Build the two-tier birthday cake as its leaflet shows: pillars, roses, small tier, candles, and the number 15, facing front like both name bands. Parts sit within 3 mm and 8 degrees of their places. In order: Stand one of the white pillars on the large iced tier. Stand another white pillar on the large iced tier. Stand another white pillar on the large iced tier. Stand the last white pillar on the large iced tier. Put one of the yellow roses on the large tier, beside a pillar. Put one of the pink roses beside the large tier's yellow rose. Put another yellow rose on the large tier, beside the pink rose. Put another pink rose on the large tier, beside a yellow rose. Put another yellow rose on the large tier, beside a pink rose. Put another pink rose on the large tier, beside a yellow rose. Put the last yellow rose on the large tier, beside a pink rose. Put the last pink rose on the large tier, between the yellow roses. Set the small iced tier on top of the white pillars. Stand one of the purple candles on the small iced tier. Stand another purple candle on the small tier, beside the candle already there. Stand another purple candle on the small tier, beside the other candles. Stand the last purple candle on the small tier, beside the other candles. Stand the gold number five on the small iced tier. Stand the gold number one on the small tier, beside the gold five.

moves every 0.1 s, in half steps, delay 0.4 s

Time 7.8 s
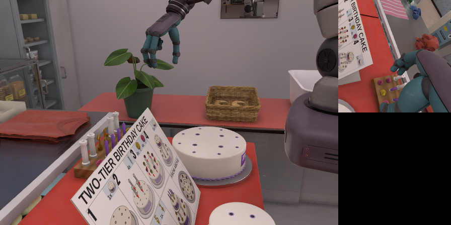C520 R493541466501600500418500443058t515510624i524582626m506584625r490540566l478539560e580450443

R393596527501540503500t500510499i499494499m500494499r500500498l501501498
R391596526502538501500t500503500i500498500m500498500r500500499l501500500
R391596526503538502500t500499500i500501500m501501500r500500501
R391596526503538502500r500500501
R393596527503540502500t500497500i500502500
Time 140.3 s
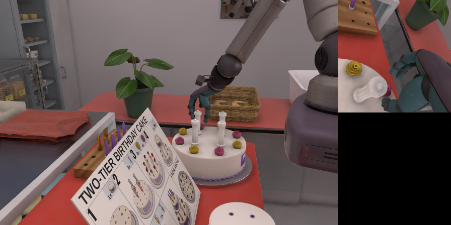C520 R525597506498600500438499578052t515514625i523580626m506581626r490540562l479539557e590472474

R528450375469498503500
R535474367463502502500
R539494365455508499500
R541512366449512497500
R538526367443518496500
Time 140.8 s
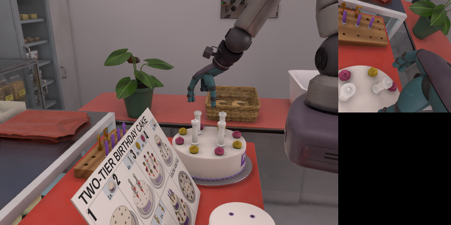C520 R526577488495599489432504573083t515498624i523596626m506596626r490540566l478539559e592453452

R536538370437524494500
R533546371431528492500
R529554373427530487500
R527562376426532482500
R522568380425532476500e436562604
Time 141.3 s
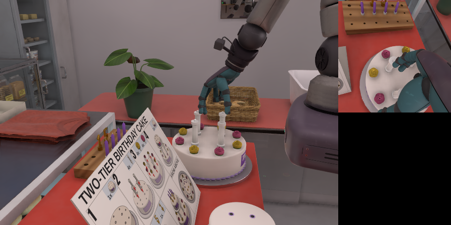C520 R533577460493591459438528573083t515498624i523596626m506596626r490540566l478539559e591447437

R520578386425530469500
R517586391426528463500
R514596396429524458500
R513606398433520456500
R509608403438514456500
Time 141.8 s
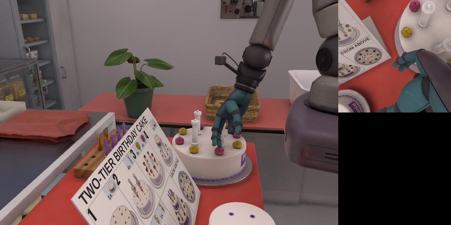C520 R538588434488561422458568560083t515498624i523596626m506596626r490540566l478539559e585453450

R506606408446508459500
R502588425459504468500
R502562443473502480500
R502536468485502490500
R503518485493500496500
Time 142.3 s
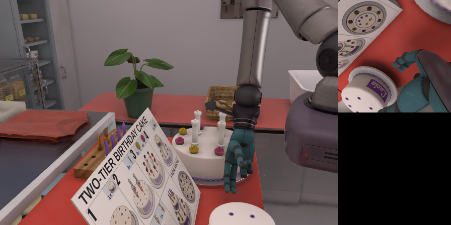C520 R540606413486521403488597523083t515498624i523596626m506596626r490540566l478539559e564479474

hold
hold
R501500498
hold
hold
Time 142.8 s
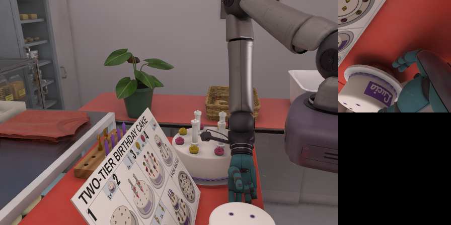C520 R540616404486507401500600507083t515498624i523596626m506596626r490540566l478539559e551500479

R499498487
R497498476498502499500
R496498459
R494498451
R495498449500500500500
R497498455
R498500467
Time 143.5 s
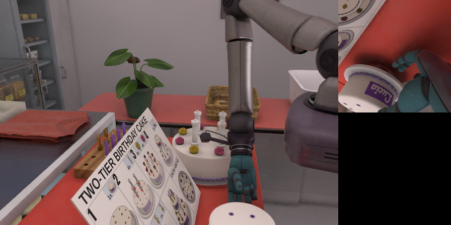C520 R540616403487507401501600507083t515498624i523596626m506596626r490540566l478539559e551501479

R498498477
R499500487
hold
hold
Rt500505500i500496500m500495500
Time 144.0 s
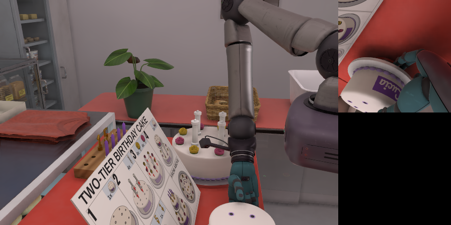C520 R538616394486506401501600506083t515498624i523596626m506596626r490540566l478539559e550505480

hold
Rt500505500i500496500
R503498499t500504500i500496500m500495500
Rt500504500i500496500m500495500
Rt500504500i501496500m500495500
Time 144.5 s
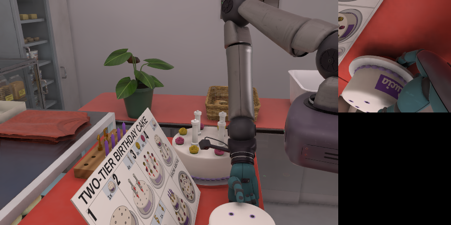C520 R538616392486506401501600506081t515499624i523595626m506595626r490540566l478539559e550506480

Rt500504500i501496500m500495500
Rt500504500i500495500m501500500
Rt500499500i500495500
Rt500506500i499497500m500496499
Rt501521499i499491500m499488498r500501498l501501498
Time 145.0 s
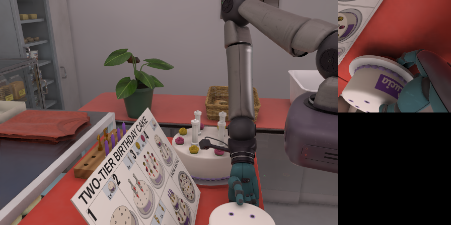C520 R538615392486506401501600506068t515505624i523589625m506587626r490540566l478539559e550506480

R501498498t502535495i499484499m499482497r500500497
R501496498497500501500t503537493i499482498m499482496r500500497l501500497
R503496499494500501500t503537492i499481498m500481496r500500497l500500498
R503492499493500500500m500480496r500500497l500500498
R503484499r500500497l500500498
R503470502497502501500r500500497l500501498
R504446515497508501500
R508426532497518501500m499479495r500501497l500501498
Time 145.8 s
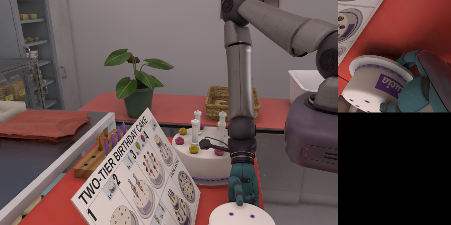C520 R538615392486505401501600505061t515509625i524585625m506585625r490540562l479540556e550506480

R511410548496526502500
R514406562496532502500
R515404568496536502500r499501499l500501498
R514404569497538501500
R514404569497538501500
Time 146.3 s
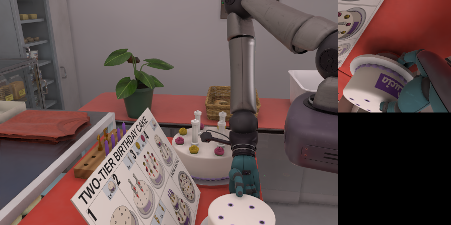C520 R538610394484504401501600504061t516510625i524586625m507586625r490540559l479541554e554498480

R514404569497538501500r500502499
R514408569496538502500
R515414568496538502500
R515436568496536502500
R515460568496536502500
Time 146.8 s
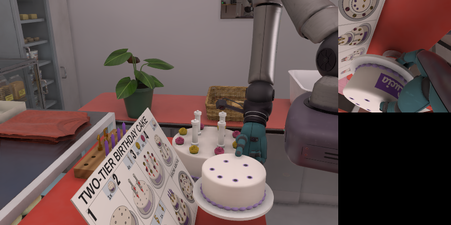C520 R540590408459505409502600504061t516510625i524586625m506586625r490542556l478542551e572474473

R512482568496536502500t501535493
R513492571498538503500
R512496568499538502500
R512498568499538502500
R513498567499538502500
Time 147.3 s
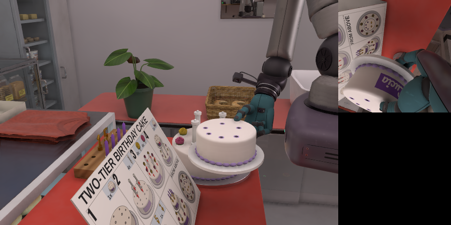C520 R541575422437504422503600503061t516510625i524586625m506586625r490543556l478542550e584458458

R512498568499538502500
R512498568499538502500
R511498567498538503500
R511498567498538503500
R511498567499538502500
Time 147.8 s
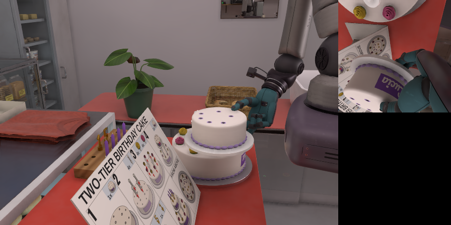C520 R543575437419504441504600502061t515510625i524586625m506586625r490543556l478542550e591457458

R511498567499538502500
R512498565499538502500
R512498565501538503500
R511498567501538503500
R509496566501538503500
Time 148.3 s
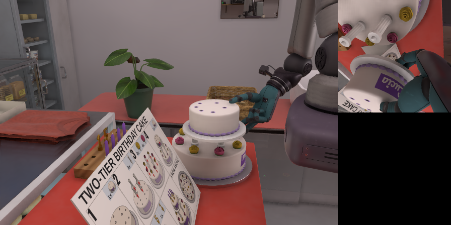C520 R544575452407504464504600501061t515510625i524586625m506586625r490543556l478542550e595457458

R509496566499538502500
R507498565499538502500
R507500562501536503500
R506510549501530503500
R506518535501522503500
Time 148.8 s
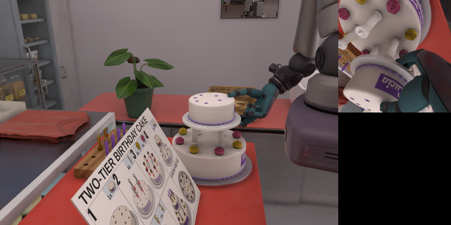C520 R546575466401504489504600500061t515510625i524586625m506586625r490543556l478542550e598457458

R505516518
R503510507
R502502501
hold
hold
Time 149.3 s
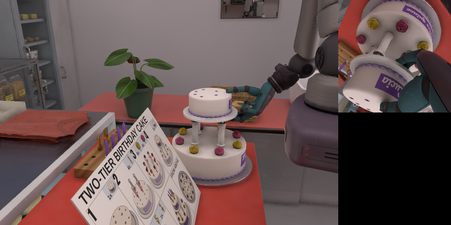C520 R547576478401505510505600499061t515510625i524586625m506586625r490543556l478542550e599459460

R501498498501500506500
R499500497503500507500
R498504499502500508500
R498504499
R500506500501500506500
R501506498
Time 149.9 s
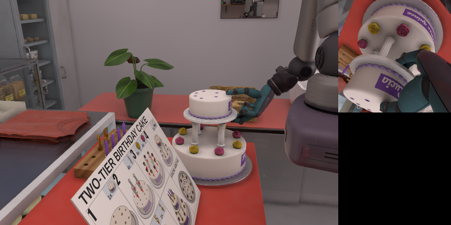C520 R547578480401504514504600499061t515510625i524586625m506586625r490543556l478542550e600460462

R501506498
R501506498
R501506498
R501504498500500500500
R501502498499500497500
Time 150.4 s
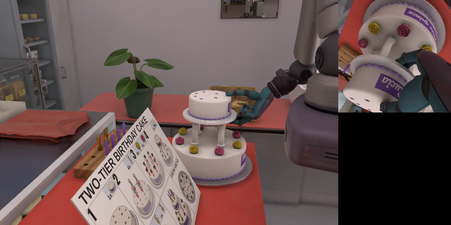C520 R547579480401502514502600500061t515510625i524586625m506586625r490543556l478542550e601463464

hold
R499498497501500498500
hold
hold
hold
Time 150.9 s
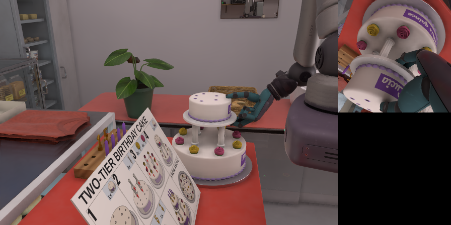C520 R547581480401503514502600500061t515510625i524586625m506586625r490543556l478542550e601464466

R501500498499500497500t501527496i499485499m500485498
Rt500509500i500495500m500495500
Rt500499500i500501500m500501500
R501500498500500500500t500497500i500503500m500503500
Rt500496500i500505500m500505500
Rt500486499i500511500m500513500r500498504l500498504
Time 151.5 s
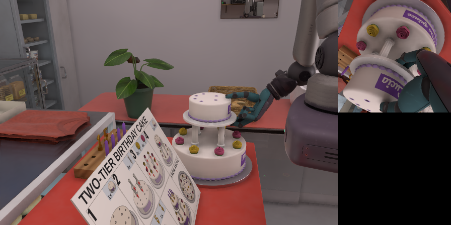C520 R547581480401504514504600500061t515510625i524586625m506586625r490543556l478542550e601463465

Rt500489499i500509500m500509500l500499503
Rt500494500i500503500m500503500r500498507l501498505
Rr500500504
R507500497t500502500r500500504l500500502
R515500496r500500502l500500502
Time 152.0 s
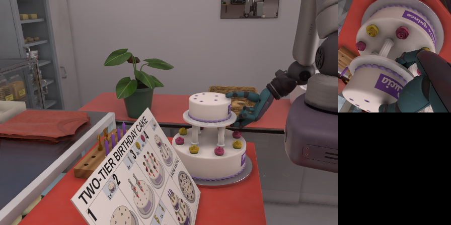C520 R547581480401504514504600500076t515502625i524593626m506593626r490543557l478541551e600463465

R538498494r500500502
R560498492r500500502l500500502
R580496491505496496500l500500502
R585492494509490489500r500499501
R573484505523476477500
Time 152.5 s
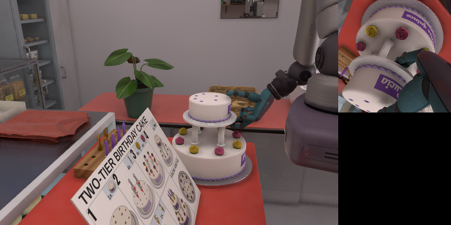C520 R548581480401504514504600500084t515498624i524596626m506596626r490541564l478540557e601463465

R553476518535462466500
R526470534544448459500l501500500
R502468544548440457500
R479466553547436459500
R460466557546434463500
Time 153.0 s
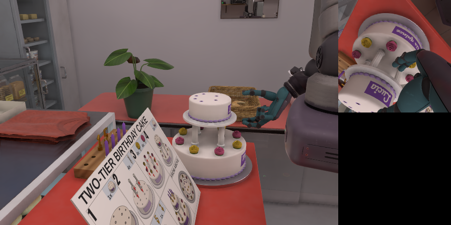C520 R562580479401509510509599505084t515498624i524596626m506596626r490540566l478539559e605461461

R439464560545432468500
R421464561546430471500
R401464559545428472500
R386464556545426475500
R369468550543426478500
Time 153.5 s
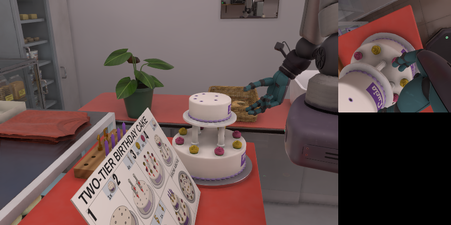C520 R563576486410538478526587542084t515498624i524596626m506596626r490540566l479539559e595452450

R359470543542428480500
R351476536541430482500
R347482528542434484500
R345490520539438488500
R345496513538440489500
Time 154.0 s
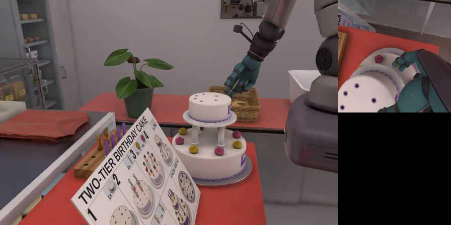C520 R545570497437563455511565575084t515498624i524596626m506596626r490540566l479539559e585450446

R347502506535442490500
R347510502535446490500t500507500i500495500m500495500
R349520496534448492500t500513500i500489500m500489500
R351528493536450493500t500512500i500489500m500489500
R355538490535452494500t500512500i500489500m500488500
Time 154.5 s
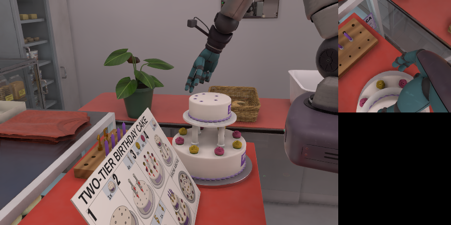C520 R516568503468582452478543588084t515498624i524596626m506596626r490540566l479539559e572454447

R358548490535454494500t500511500i500489500m500488500
R364562491534456496500t500510500i500488500m500487500
R371572491534458496500t500509500i500487500m500487500
R382586494533460498500t500508500i500494500m500494500
R392596496532462499500t500502500i500495500m500496500
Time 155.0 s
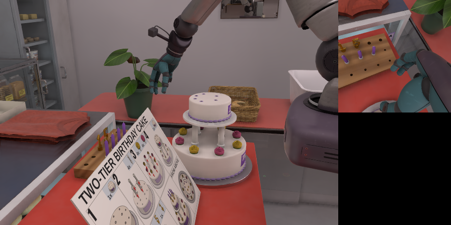C520 R486572504489593465448524582057t515511624i524583626m506584626r490540566l479539559e555462449

R411604501532466499500t500503500
R427602505528472502500t500504499i499495499m500496499
R452580504521480502500t500502500i500499500m500499500
R472554506513488502500
R491528503m500501500
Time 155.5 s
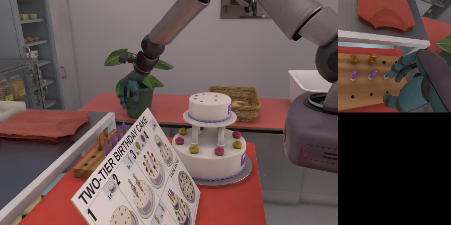C520 R461587503500599486427510567029t515525624i524569626m506568626r490540566l479539559e537478451

R499512502i500501500
R502504501502498501500
R502500501
hold
hold
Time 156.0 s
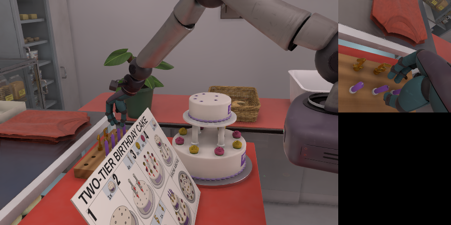C520 R450602504501600499418501557025t515526624i524566626m506566626r490540566l479539559e528491453

hold
hold
hold
hold
hold
R503514502500502500500
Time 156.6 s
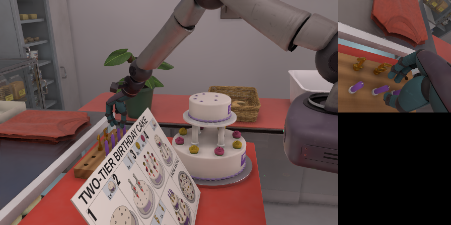C520 R450603505501600500417501556026t515526624i524567626m506567625r490540566l479539559e528492453

R503530502
R503544502
R503546499
R502536501
R503526499
R503514499501500503500
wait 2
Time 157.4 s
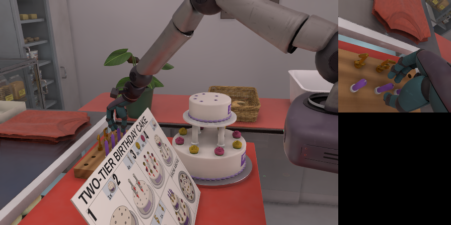C520 R450609505501600500418501557026t515526624i524567626m506567625r490540566l479539559e526496454

Rt500506500i500494500m500495500
hold
Rt500505500i500494500m500495500
Rt500505500i500493500m500495500
Rt500505500i500494500m500495500
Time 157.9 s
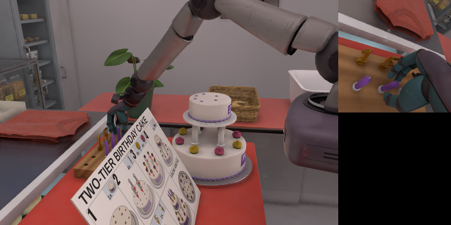C520 R450612505500600500418500557026t515526624i524567626m506567625r490540566l479539559e526498455

Rt500505500i500493500m500494500
Rt500505500i499493500m500494500
Rt500500499i499498499m500494500
Rt500505498i499496498m500498498
Rt501512496i499494498m500497497r500500498l500500499
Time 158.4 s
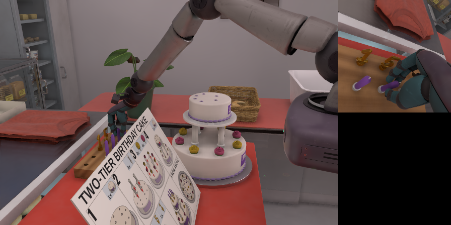C520 R450612505500600500418500557008t515534625i524557626m506559626r490540566l479539559e526498455

Rt501516495i499493498m500497497r500500497l500500497
Rt501512496i498494498r500500497
R502496501t502511497r500500497l501500497
R502482501t502510497r500500497
R502464501r500500497l501501498
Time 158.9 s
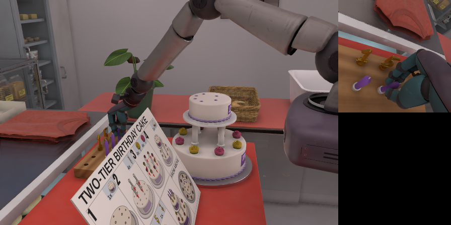C520 R450612505500600500418500557004t515535624i524554626m506555625r490540566l479539559e526498455

R503430499r500500497l500500498
R509400497500502500500
R530380494500504500500r500501497l500500498
R556376492500508500500
R582382489498512499500
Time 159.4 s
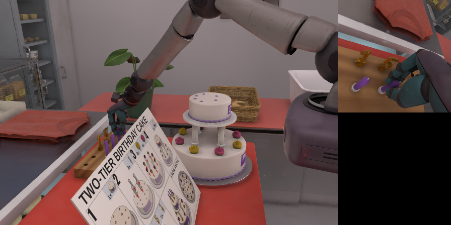C520 R450610505500600500418500557003t515537624i524554626m506555625r490540561l479540555e527497455

R598388486498514499500t503512496i498493497m499495497r499501499l500501499
R606392484498514499500t503513496i498492497m499494497
R610394482501516498500t503515495i498491497m499493497r500501499l500501499
R612394483501516498500r500502499l500501499
R613396481499516497500
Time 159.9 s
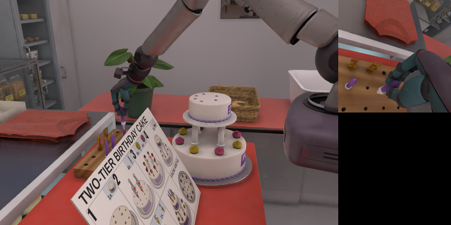C520 R457589504499600500420500560003t515537624i524554626m506555625r490541557l479540552e534479449

R615396483498516499500m500494497
R615402483498516499500
R623418481498518499500
R630440481498518499500
R639466479498520499500
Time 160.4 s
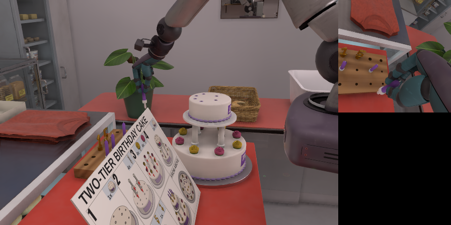C520 R478568501500600500427500568001t515538624i524553626m505555625r490543556l478542551e549459438

R641484479500520500500
R641494479500520500500
R631498479500518500500
R602500484499514497500
R570504489499510497500
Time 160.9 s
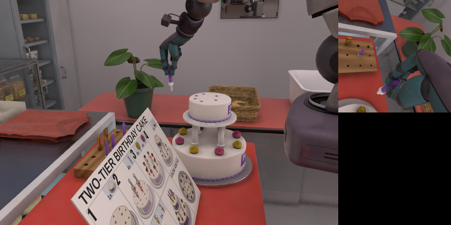C520 R502553497500600500435500576001t515538624i524553626m505555625r490543556l478542551e567447425

R538504494
hold
R507500500
hold
hold
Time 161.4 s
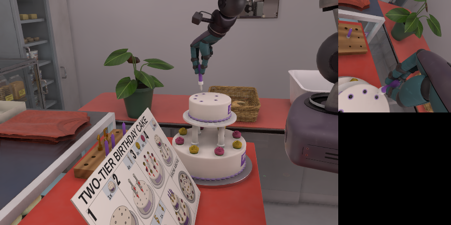C520 R525552494500600500445500583001t515538624i524553626m505555625r490543556l478542551e580443417

hold
R503502499502500504500
R504506498503500509500
R505510496506500516500
R507512497506500513500
R507512497t501513495i497491496m500495498
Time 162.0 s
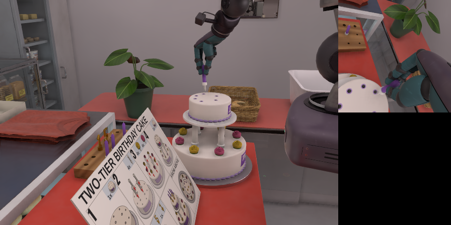C520 R527553493500600500446500584001t515538624i524553626m505555625r490543556l478542551e581442416

R504512498502500504500
R501514498
R503514499
R502514501
R503512499
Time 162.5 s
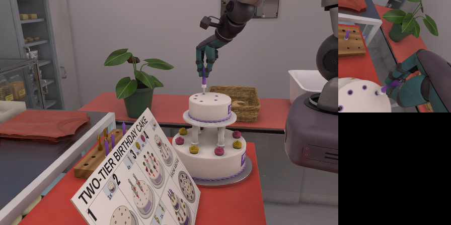C520 R528555493493600503446494584001t515538624i524553626m505555625r490543556l478542551e584442419

R501512498
R503512499
R501514498
R502514501
R501514498
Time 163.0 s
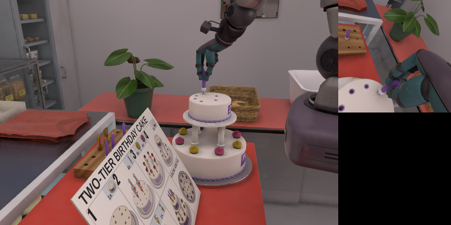C520 R528557493493600503446493584001t515538624i524553626m505555625r490543556l478542551e584443422

hold
hold
hold
hold
hold
